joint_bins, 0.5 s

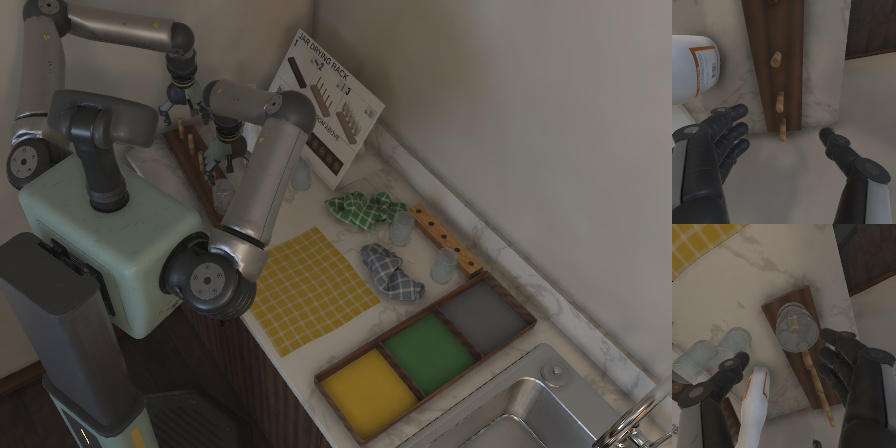R joints 120 -8 -119 90 -52 25 54, 489 120 1065, 5 8 -100, -73 68 1, 81, tips 0 -50 145, 23 48 147, 0 48 147, -23 48 147. L joints 127 42 -132 102 -73 13 111, 555 332 1093, 9 15 -98, -84 55 0, 83, tips 0 51 145, 23 -49 147, 0 -49 147, -23 -49 147. Torso joints 816. Base. Camera -400 -730 2320, 56 32 -76, 57 -82 8

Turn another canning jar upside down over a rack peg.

119 135 119 103 124 120 134 162 128 128 128 128 128 128 128 128 128 128 128 128 128 129 128 129 128 128 128 166 128 128 128 128 128 128 128 128 128 128 128 128 128 128 128 128
